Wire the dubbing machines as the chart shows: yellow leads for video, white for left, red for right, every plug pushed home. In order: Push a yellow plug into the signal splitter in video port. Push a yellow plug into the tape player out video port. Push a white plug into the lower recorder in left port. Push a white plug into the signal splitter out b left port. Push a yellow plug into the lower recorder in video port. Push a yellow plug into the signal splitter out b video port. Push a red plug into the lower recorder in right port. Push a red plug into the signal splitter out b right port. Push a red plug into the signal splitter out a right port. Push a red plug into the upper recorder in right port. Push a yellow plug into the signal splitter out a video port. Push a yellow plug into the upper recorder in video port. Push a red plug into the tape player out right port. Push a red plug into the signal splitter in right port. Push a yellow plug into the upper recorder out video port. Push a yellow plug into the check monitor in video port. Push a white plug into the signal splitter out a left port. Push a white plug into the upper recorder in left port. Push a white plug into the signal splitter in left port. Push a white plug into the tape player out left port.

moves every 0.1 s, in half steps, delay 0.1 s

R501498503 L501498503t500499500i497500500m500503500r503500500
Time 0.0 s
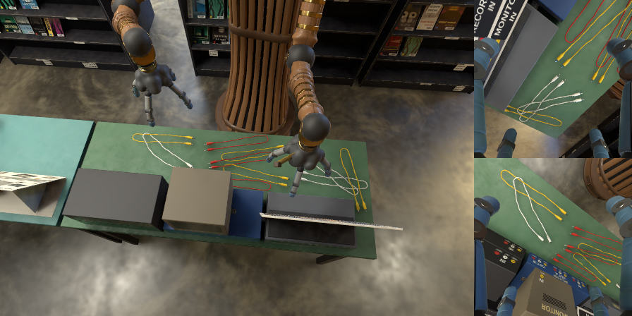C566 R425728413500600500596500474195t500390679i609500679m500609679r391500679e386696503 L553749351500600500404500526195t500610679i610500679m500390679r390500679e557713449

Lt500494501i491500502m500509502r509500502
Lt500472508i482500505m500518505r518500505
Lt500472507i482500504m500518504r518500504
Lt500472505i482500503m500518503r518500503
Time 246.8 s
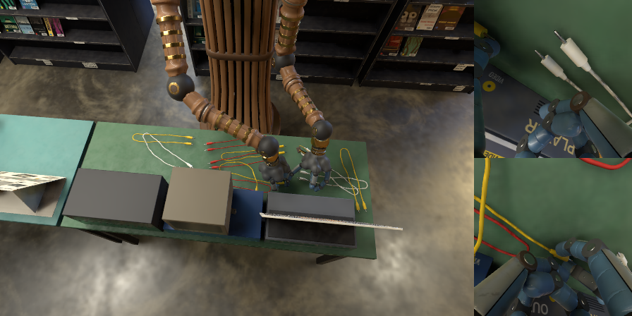C566 R541813359522596484596476486000t500517652i519500678m500476611r480500679e440726427 L579813351496581441519558579000t500486659i607500678m500524613r480500679e549762492

Rt500502499 Li493497503
Li497500503
Rt500502499 Li500504502
Rt500502499 Li505508499
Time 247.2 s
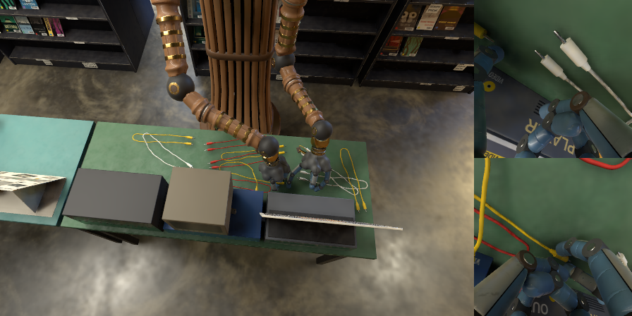C566 R541813359522596484596476486000t500517653i519500679m500476611r480500679e440726427 L579813351496581441519558579000t500486659i601496681m500524613r480500679e549762492

Rt500502500 Li511511496
Rt500502500 Li512512494
R499498502500500496500t500503498 L497492501505500498500i510510495
R500496500500500491500t500504495 L496486500510502498500i506505495
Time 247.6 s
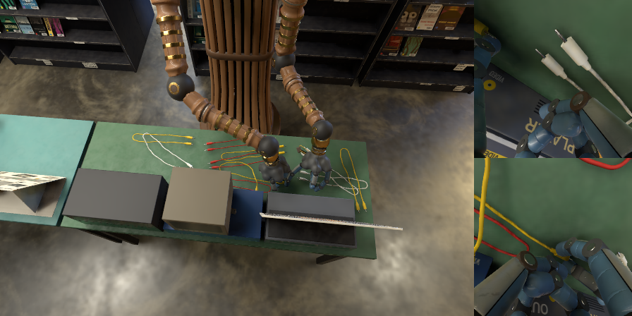C566 R541813359522596484596476486000t500515656i519500679m500476611r480500679e440726427 L579812351495581442518558579000t500486659i611505678m500524613r480500679e549762492

R502496501498500490500 L494484499513502497500i499497500
R502496501498500490500t500504494 L494488499514502498500i495492502
R502496501498500490500e487504503 L496494498514502498500i494493503
R500498500500500491500 L496496498512504499500i495496503
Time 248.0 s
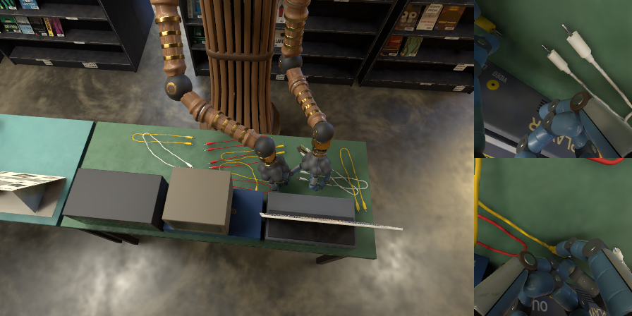C566 R542813358529594484594469486000t500517652i519500679m500476611r480500679e438728429 L578810351496587450520550584000t500486659i611503677m500524613r480500679e557761489

L497496501507502499500i497498502
Rt500502498
Rt500502499
hold
Rt500502499
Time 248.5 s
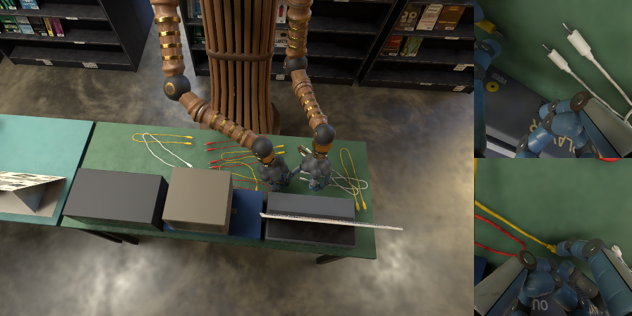C566 R542813358532594484593466486000t500517653i519500679m500476611r480500679e436729429 L578810351496589454521546586000t500486659i607500679m500524613r480500679e562761486

R499498506501496498500t500502499 L501500507
R502498510505490498500t500502500 L502500514500498500500
R502498510507486499500t500502500 L501498516
R501498507507486499500 L501498516501498498500
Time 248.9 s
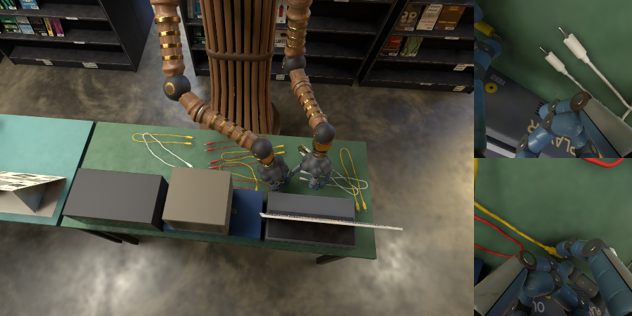C566 R543813359533594488593466490000t500516655i519500679m500476611r480500679e436729429 L578810353496589454520546587000t500486659i607500679m500524613r480500679e561761487

R499500506505490498500t500504495 L499500515
R498502504504492497500 L498500513500498500500
Rt500504494
L500498504500498500500
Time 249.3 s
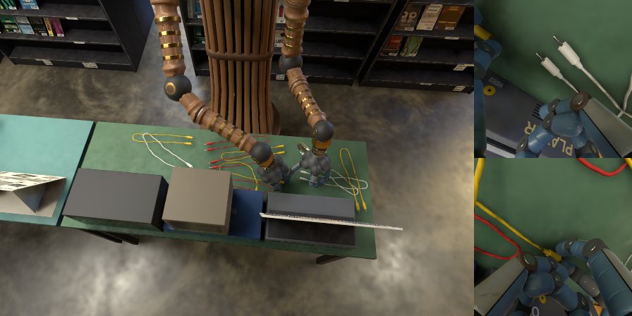C566 R543813360535594494594465496000t500516654i519500679m500476611r480500679e437727428 L578811355497589454519545587000t500486659i607500679m500524613r480500679e557761489

hold
hold
L497500501
Rt500502498 L496502503
Rt500502499 L496502503
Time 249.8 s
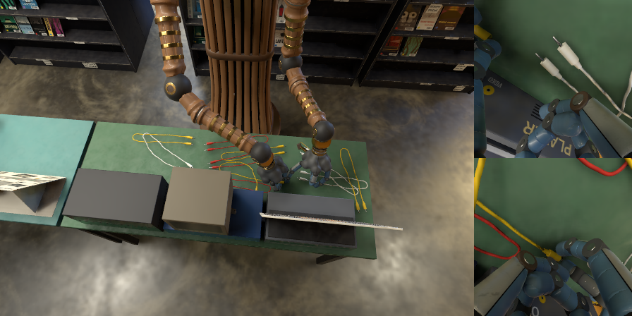C566 R543813360535594494594465496000t500517652i519500679m500476611r480500679e437727428 L579811355497589455519545587000t500486659i607500679m500524613r480500679e557761489

L498502504
Rt500502500
Rt500502500
Rt500502500
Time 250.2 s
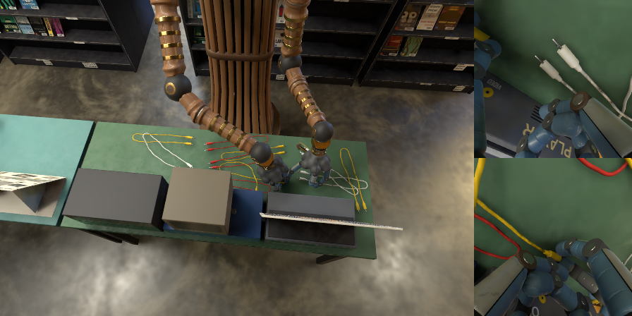C566 R543813360535594494594465495000t500517654i519500679m500476611r480500679e437727428 L578812355497589454519545587000t500486659i607500679m500524613r480500679e556761489

Rt500503498 Li500500499
Rt500504495
hold
Rt500504494 L499500502
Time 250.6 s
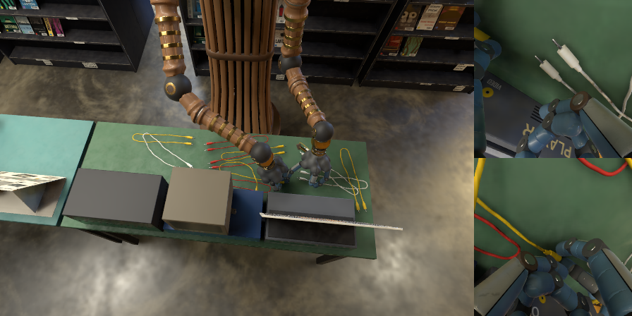C566 R543813360535594494594465495000t500516655i519500679m500476611r480500679e437727428 L578812355497589455519545587000t500486659i607500679m500524613r480500679e556761489

Li500500501
hold
hold
Rt500502498
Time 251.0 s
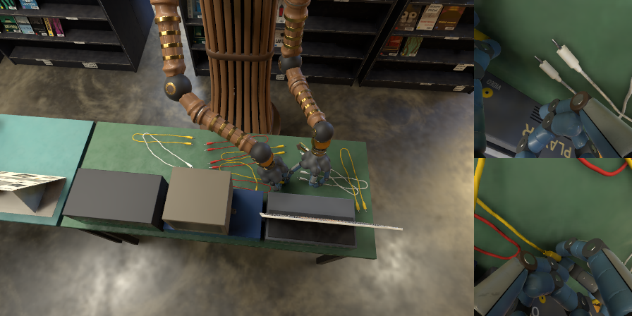C566 R543813360535594494594465495000t500517652i519500679m500476611r480500679e437727428 L578812355497589455519545587000t500486659i608500679m500524613r480500679e556761489

Rt500502499 Li499501501
R496500503
R495500502t500502499 L497500501i498501500
R495500502t500502499
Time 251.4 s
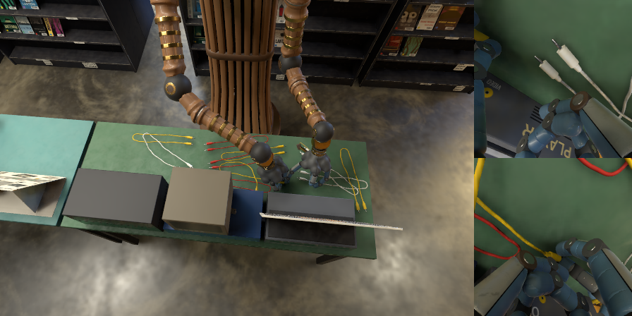C566 R543813360535594494594465495000t500517653i519500679m500476611r480500679e437727428 L578812355497589455519545587000t500486659i607500680m500524613r480500679e556761489

Rt500502500 L499500502i500500499
Rt500502500 Li501499498
Rt500503498 Li503499498
Rt500504495 L498498504
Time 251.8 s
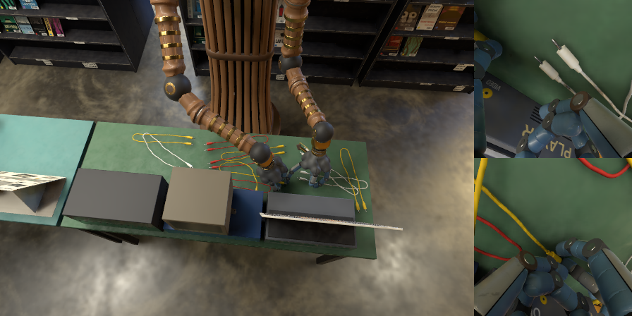C566 R542814360535594494594465495000t500515656i519500679m500476611r480500679e437727428 L578812355497589455519545587000t500486659i606500679m500524613r480500679e557761489

Li501500501
Rt500504494
R499496502500502500500 L502488501501500498500i499500501
R499492502499506502500 L509476500504500497500
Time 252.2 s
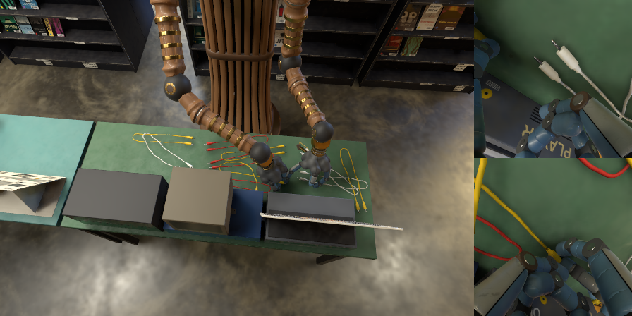C566 R542814360535594494594465495000t500517653i519500679m500476611r480500679e437727428 L578812355497589455519545587000t500486659i609500678m500524613r480500679e556761489

R498490504498512504500 L516472495510500494500e557494475
R497494505498516504500t500502498 L521478488515498487500
R498498504498518504500t500502499 L524488483516496486500e591482452
R498498504498516504500 L521492479515498487500
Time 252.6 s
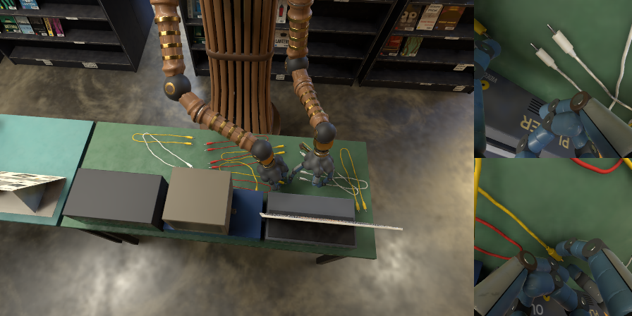C566 R542813360532594491594467488000t500517652i519500679m500476611r480500679e437728428 L582808354503592461520538590000t500486659i608500679m500524613r480500679e566760484

R496496503498514504500t500502499 L521494481514498489500
R496498504498512504500t500502499 L514494485511500492500
Rt500502500 L510494489507500495500
Rt500502500
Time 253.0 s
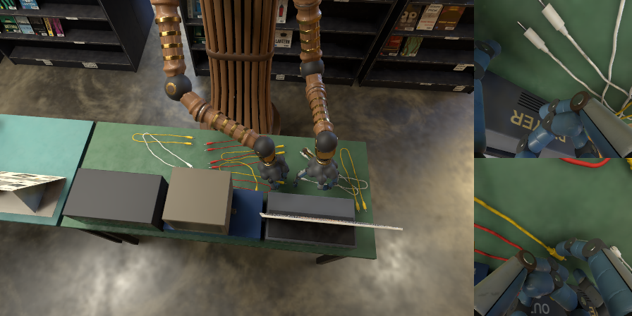C566 R542813360528595486593469478000t500517654i519500679m500475611r480500679e437729430 L587807350511595471522526594000t500486659i608500679m500524613r480500679e580756474

hold
Rt500504495
Li504500499
Rt500504494 Li517500492
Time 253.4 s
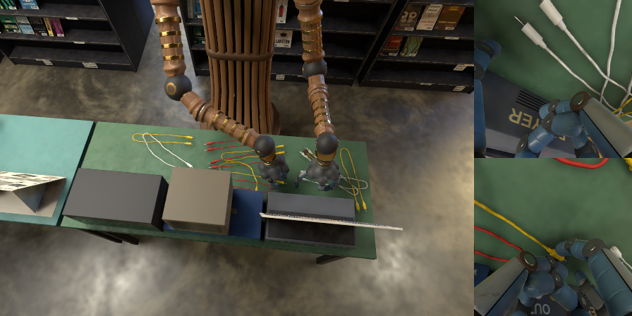C566 R542813360528595486592469477000t500516655i519500679m500476611r480500679e437729430 L588807349512595472522525594000t500486659i608500679m500524613r480500679e582755473

Li517500492
Li517500491
Li515500491
Li514500491
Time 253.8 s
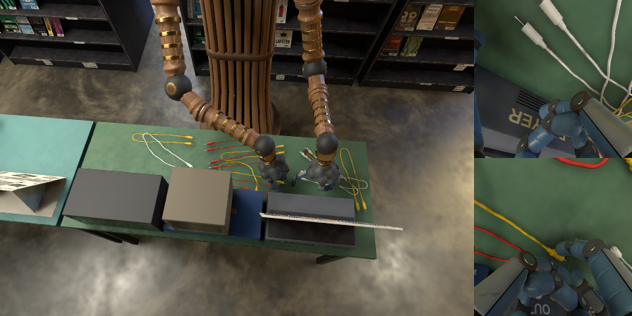C566 R542813360528595486592469477000t500517652i519500679m500476611r480500679e437729430 L588807349512595472522525594000t500486659i627500670m500524613r480500679e582755473

Rt500502498 Li511500492
Rt500502499
hold
Rt500502500
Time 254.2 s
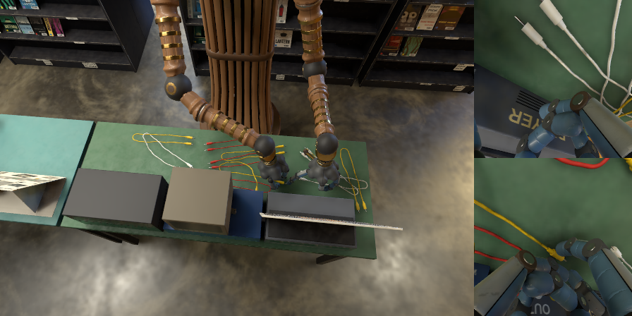C566 R542813360528595486592469477000t500517653i519500679m500476611r480500679e437729430 L588807349512595472522525594000t500486659i640500661m500524613r480500679e582755473

Rt500502500
Rt500502500
Rt500503498
Rt500504495
R499498502501502498500 L490502506
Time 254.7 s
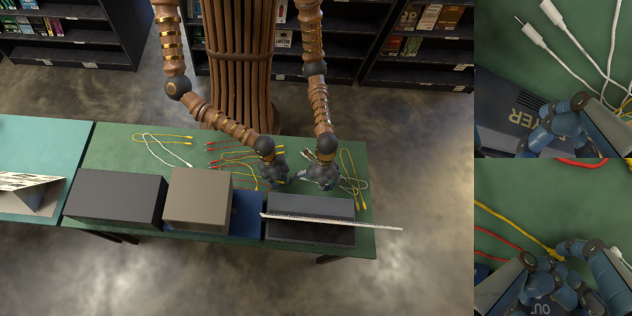C566 R542813360528595486592469477000t500515656i519500679m500476611r480500679e437729430 L588807349512595472522525594000t500486659i640500660m500524613r480500679e582755473

R503500499504502497500t500504494 L477508511
R504502500505502498500 L474512512
R504502500 L479512510
R502502501503500499500 L488508505
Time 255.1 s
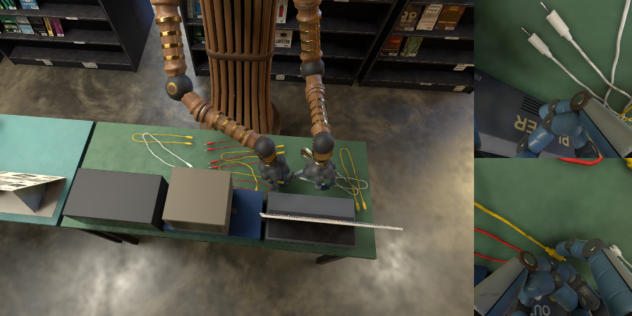C566 R543813360529595488592469475000t500517652i519500679m500476611r480500679e439729429 L584809351512595472522525594000t500486659i640500660m500524613r480500679e579756474

Rt500502498 L494506504
L496504503
Rt500502499 L498504504
R499498502 Li501501500
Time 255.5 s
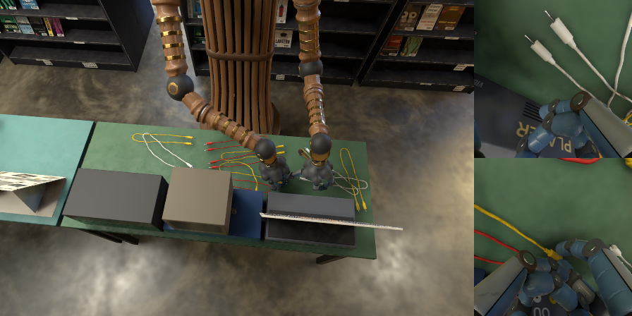C566 R543814360529595489592469475000t500517652i519500679m500476611r480500679e439728429 L583811351512595472522525594000t500486659i640499661m500524613r480500679e578757475

Rt500502500 Li501502500
Li500504500
Rt500502500 Li499504500
Rt500503498 Li497504501
